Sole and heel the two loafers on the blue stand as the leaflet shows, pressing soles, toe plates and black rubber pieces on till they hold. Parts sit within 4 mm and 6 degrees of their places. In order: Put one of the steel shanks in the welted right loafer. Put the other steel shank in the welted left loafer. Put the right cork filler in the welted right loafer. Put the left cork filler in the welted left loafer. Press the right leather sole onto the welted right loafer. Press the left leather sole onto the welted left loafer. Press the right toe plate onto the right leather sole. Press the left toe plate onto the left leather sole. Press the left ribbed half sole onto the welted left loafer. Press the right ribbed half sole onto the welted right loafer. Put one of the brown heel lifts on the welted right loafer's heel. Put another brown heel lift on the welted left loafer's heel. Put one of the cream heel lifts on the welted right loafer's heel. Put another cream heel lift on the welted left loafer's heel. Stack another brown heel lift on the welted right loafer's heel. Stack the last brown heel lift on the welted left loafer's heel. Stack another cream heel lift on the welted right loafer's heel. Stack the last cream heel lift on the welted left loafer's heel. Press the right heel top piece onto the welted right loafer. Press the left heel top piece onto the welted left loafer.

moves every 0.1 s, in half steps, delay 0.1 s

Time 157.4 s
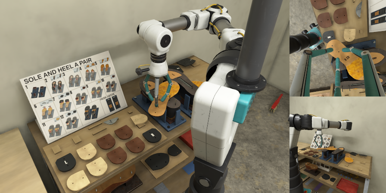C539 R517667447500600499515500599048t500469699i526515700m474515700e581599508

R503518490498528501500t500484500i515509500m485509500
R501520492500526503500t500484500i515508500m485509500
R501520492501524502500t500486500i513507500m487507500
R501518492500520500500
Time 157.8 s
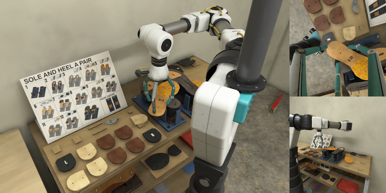C539 R518671446499600499529501596086t500450700i543525700m457525700e581600508

R501518492500516500500
R499518493
R501518494
R502518496
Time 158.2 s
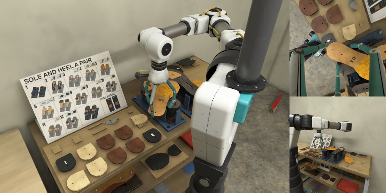C539 R518674445499600499537501593098t500444700i548528700m452528700e581602508

R500516497
hold
hold
R500500497
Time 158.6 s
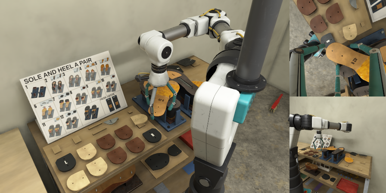C539 R518677445499600499537501593099t500444700i548528700m452528700e581603508

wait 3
Rt500503500i498499500m502499500
Rt500505500i496498500m504498500
Rt500505500
Rt500505500i496498500m504498500
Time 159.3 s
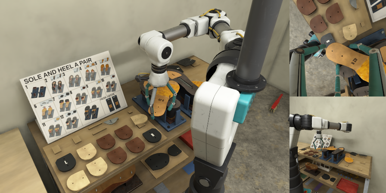C539 R518677445499600499537501593091t500449700i545526700m455526700e581603508

Rt500505500i496498500m504498500
Rt500505500i496497500m504498500
Rt500501500i500500499m504497500
Rm504497500
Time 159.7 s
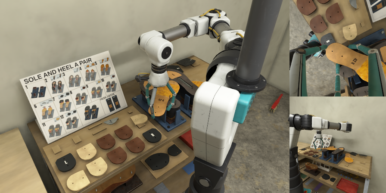C539 R518677445499600499537501593084t500452700i543525699m459523700e581603508

Rt500499500m504497500
Rt500506499i492496500m507496499
Rt500518497i478487497m520488496
Rt500528495i465480493m533481491
Rt500529494i463479491m537480489
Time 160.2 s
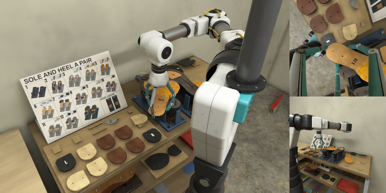C539 R518677445499600499537501593078t500456699i542523699m462522700e581603508

Rt500526495i463483491
Ri462488491m537483490
R503496500i462489491
R503494500i461489491
R503492500
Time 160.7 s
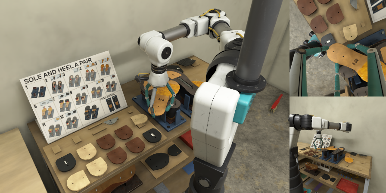C539 R518677445499600499537501593073t500459698i541519699m462519699e581603508

R501488502i461490491m538484490
R501484502
R503480500t500523496i460491491
R503480500
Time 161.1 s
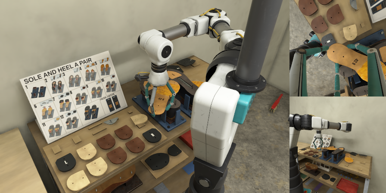C539 R517675445499600499536502593073t500459698i541519699m462519699e581603508

R503480500t500522496i459491490m539484489
R503484500
hold
R503494500t500520496i459492490m539485489
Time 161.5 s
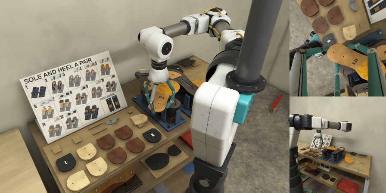C539 R517672445499600499536502593072t500460698i540520699m462519699e581601508

hold
hold
Rt500518497i459492490m539486490
hold
Ri458493490
hold
Rt500517498
hold
Rt500516498i458494490m539487490
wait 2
R500500497t500515497i457495489m539488490
R498502494
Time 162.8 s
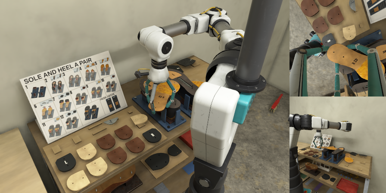C539 R517672445499600499536501593073t500460698i540521699m462520699e581601508

R494506489
R490510485t500514498i457493490m539488490
R487512480m540488490e481502502
R486512478t500511498m541489490
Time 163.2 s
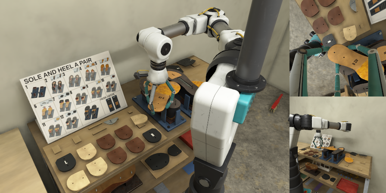C539 R516673443499600499536501593066t500465698i534524699m464520699e577602508

R488512481t500526494i482477493m522481492
R492512486t500526494i491478496m512485496
R503494500t500522495i490481496m511490497
Rt500517496i486485494m512494497
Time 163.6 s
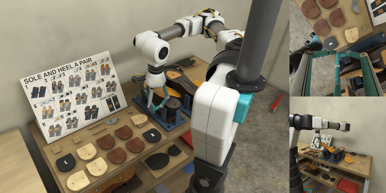C539 R514676441499600499537501593002t500490694i502508692m502497689e574603507

Rt500518495i484484493m513494496
Rt500519494i483483492m514493495
Rt500520493i482483490m515492494
Rt500495504i509498505m489507509
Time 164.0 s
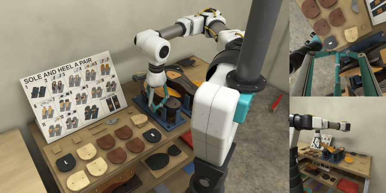C539 R515675442499600499537501593002t500491696i501507695m504497691e575602507

Rt500497503i507497505m491506508
Rt500499502m493505507
Rt500503501i498496501m499501503
Rt500504500i496497500
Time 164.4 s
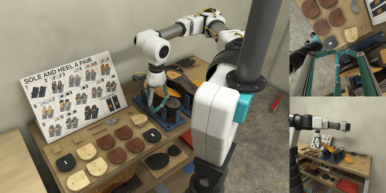C539 R515674442499600499537501593005t500488699i508505700m496502699e575602507

Rt500505500i495497500m502499500
R497498487t500505500i495498499
R494498477t500505500i496498499
R489498460t500503499i495497498m505498498
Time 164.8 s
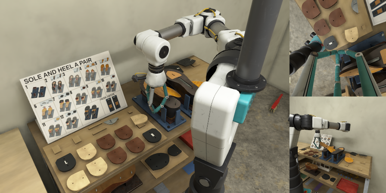C539 R515674441499600499537501593000t500493700i506503701m496502701e574602507

R484498447t500513494i482489491m518490491
R481490436t500522489i470482483m530483483
R478478433t500527487i464480479m535480479
R484454447
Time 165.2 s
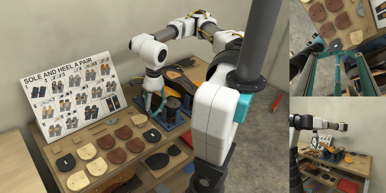C539 R511673431499600499537501593000t500496698i504502700m497502700e560604505

R491436466
R498424484m535479479
R501422494e501456502
R500426497
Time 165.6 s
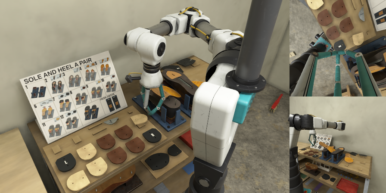C539 R510663427499600499537501593000t500497698i504503700m497502700e554600504

R500434497
R502446496
R502456496
R500470497
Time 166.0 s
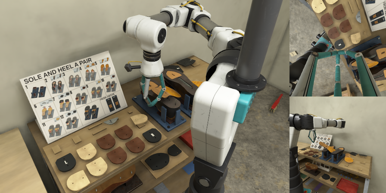C539 R510652427499600499537501593000t500497698i504503700m497502700e553593504

R500482497
hold
hold
hold
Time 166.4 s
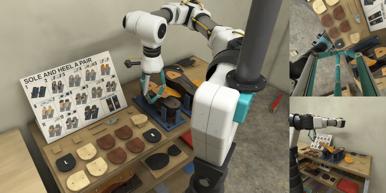C539 R510650427499600499537501593000t500497698i504503700m497502700e553591504

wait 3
R512490519497508505500t500517492i472484484m528483484
R523482543491518512500t500487501i503501498m497501497
R540480570484530522500t500460504i535520502m461522501
R548486584477538528500t500450503i547528501m449531500e752540511
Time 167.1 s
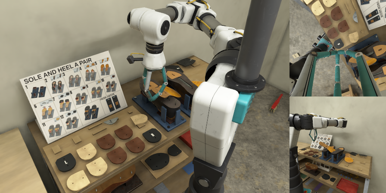C539 R512648431495600496543506590002t500489698i506502698m495502698e560592506

R551496587472542529500t500457500i544526500m456526500e779544483
R548502584471542528500t500477498e779518447
R544506582471540525500e767470416
R543506578470540523500e746432389
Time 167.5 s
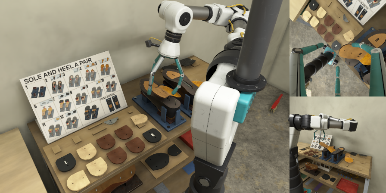C539 R519647446476595482560529574114t500437700i555531699m445532699e604598505

R543508581468540525500e714416368
R541506585467538523500
R541508588470532521500
R528514572480522513500
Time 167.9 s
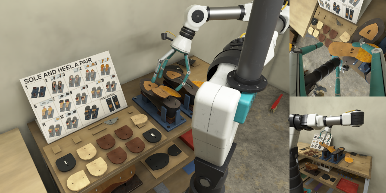C539 R526648461456585471569552549116t500435700i556532699m444532699e646584481

R514522547491512507500
R502518522497506502500
R498510507
R500502500
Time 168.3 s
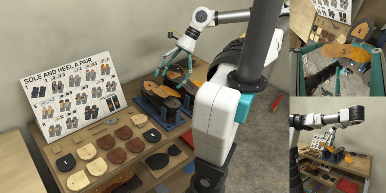C539 R527652468452582470570557543116t500435700i556532699m444532699e650582477

hold
hold
hold
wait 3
R490516490
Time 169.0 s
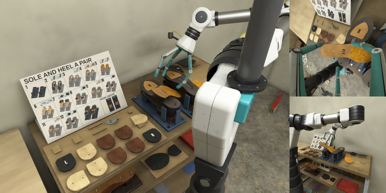C539 R528652468452582470571557543116t500435700i556532699m444532699e650582477

R479534483501500502500
R470550478
R469552476
R473544478
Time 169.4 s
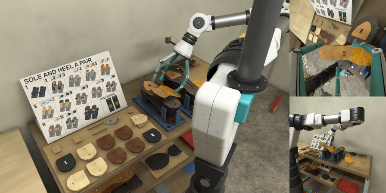C539 R524658466452582470570557543116t500435700i556532699m444532699e647583480

R479532483
R486520488
hold
hold
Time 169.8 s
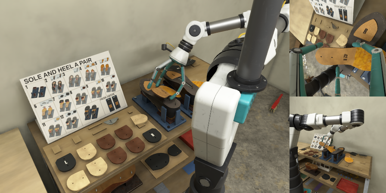C539 R521664464451582470570557543116t500435700i556532699m444532699e643586485

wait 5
Rt500505500i495497500m506497500
Rt500511500i490494500m511494500
Rt500512500i490494500
Ri490494500m510494500
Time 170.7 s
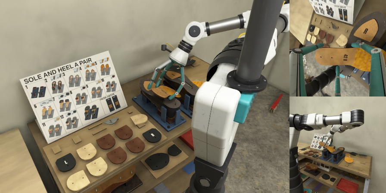C539 R521664464451582470570557543104t500441700i551529699m450529699e643586485

Rt500517499i478487498m523487498
Rt500521497i474486496m529483496
Rt500515498i485495498m521487497
Rt500505500i493501500m515490499
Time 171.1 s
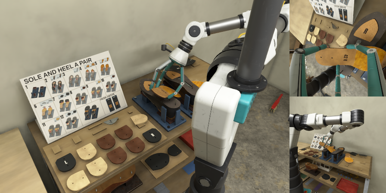C539 R521664464451582470570557543081t500453699i537517699m455528699e643586485

Rt500499500i499505500m511492499
Rt500497501i501506501m508494500
Rt500496500i503507500m506495500
Rt500496500i503507500m504496500
Rt500496500i504507500m503497500
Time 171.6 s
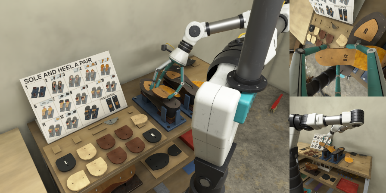C539 R521664464451582470570557543086t500450699i541519699m454528699e643586485

Rt500497500
Rt500499500i500503500m504497500
Rt500507500i491497500m512492499
Rt500517499i479490498m523485497
Rt500524497i470485495m533480494
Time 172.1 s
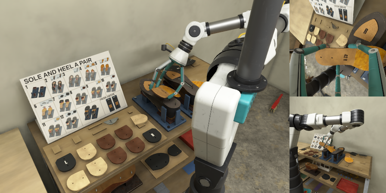C539 R521664464451582470570557543088t500449699i542522699m454527699e643586485

Rt500518497i477490495m529482495
Rt500507499i490500498m521486497
Rt500498501i499510501m515488499
Rt500495501i503513501m511491499
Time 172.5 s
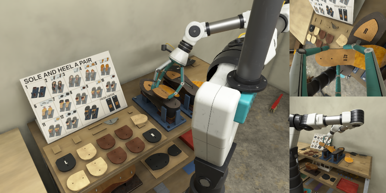C539 R521664464451582470570557543074t500458698i533510697m454529699e643586485

Rt500494501i504513502m508493500
Rt500494500i505513501m506494499
Rt500495500i505508501m504496500
Rt500496500i504507500
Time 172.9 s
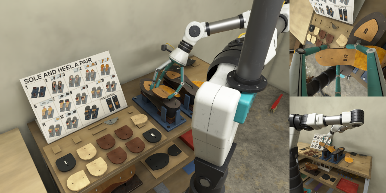C539 R521664464451582470570557543085t500451699i540518699m454528700e643586485

Rt500501500i498502500m507494500
Rt500507500i490497499m514491499
Rt500513499i483493498m520487498
Rm520487498
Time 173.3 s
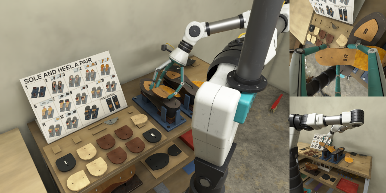C539 R521664464451582470570557543087t500450699i541521699m454528699e643586485

Rt500516498i480492497m526484496
hold
Ri484496498m525484497
Rt500509499i489500498m521486497
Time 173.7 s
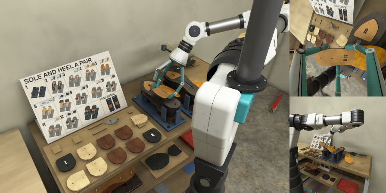C539 R521664464451582470570557543080t500455699i537515699m454528700e643586485

Rt500505500i493502500m517488499
Rt500503500i496504500m514490499
Rt500502500i498505500m513491499
Rt500502500
R499496496t500504500i495503500m515490499
R499492496t500506499i491501499m517488498
R498488494t500508499i490500499m519487498
R497486492t500507499
R497486492t500505500i492501499m517488498
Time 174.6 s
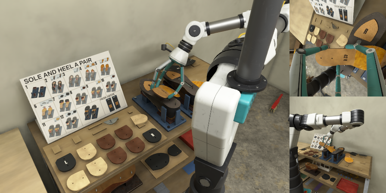C539 R520663463451582470570557543080t500455699i537516699m454529700e643586485

R498488494t500504500i494502500m516489499
R499490496t500503500i495503500m515489499
R499492496m514489499
hold
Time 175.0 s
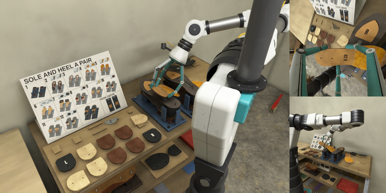C539 R520662463451582470570557543081t500455699i537516699m454529700e643586485

Ri494502499m515489498
hold
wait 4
R495488491503498498500
R492480486505496496500
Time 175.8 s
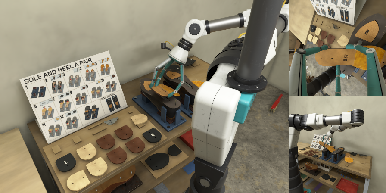C539 R520661463451582470570557543081t500455699i537516699m454529700e643586485

R487474480505494493500
R487472480507492492500
R486472478508488491500
R488474481510484490500
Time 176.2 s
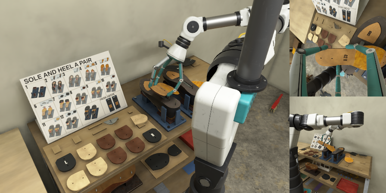C539 R518657460455585471570553547081t500455699i537516699m454529700e637588489

R490480485510480487500
R494486489512474486500
R497494490516466485500
R499498488519458482500
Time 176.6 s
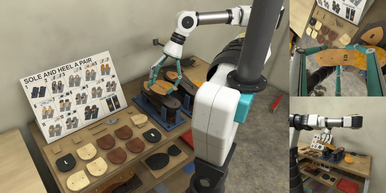C539 R517655458464589471568546557081t500455699i537516699m454529700e630592494

R501502489524452482500
R501504489525446480500
R501504489525444483500
R501506492525446486500e423518525
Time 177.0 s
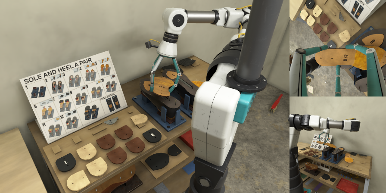C539 R519656457483596476550529582081t500455699i537516699m454529700e611600503

R502508496521450488500
R503508498520454490500
R507512499519458492500
R510512503519462495500
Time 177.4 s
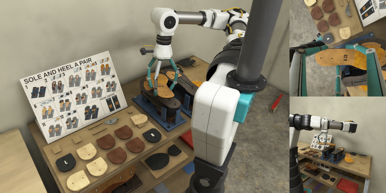C539 R520658457496599485524516596081t500455699i537516699m454529700e600602506

R512514503518464496500
R515514506516468498500
R515516509514470499500
R516516508513472500500
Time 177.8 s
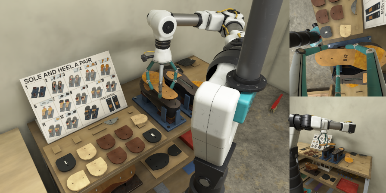C539 R522661459500600495504505600081t500455699i537516699m454529700e598603506

R516514508511476501500
R516512508510478500500
R513510507508482501500
R512510506507486502500
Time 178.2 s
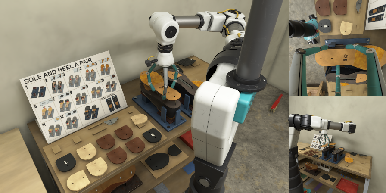C539 R525664462500600501489499599081t500455699i537516699m454529700e600603505

R508506504504490502500
hold
hold
hold
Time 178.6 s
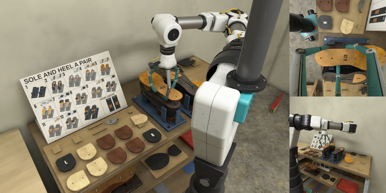C539 R526666463499600503483497598081t500455699i537516699m454529700e602603505

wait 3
R500500497502502503500
R501504494501502504500
R501506494
R501506494
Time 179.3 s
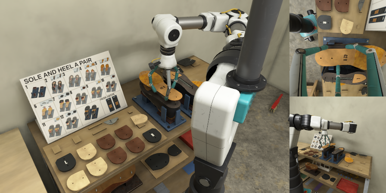C539 R526667463498600503484497599081t500455699i537516699m454528700e604603505

R499504496501500502500
R500502497
R500500497
hold
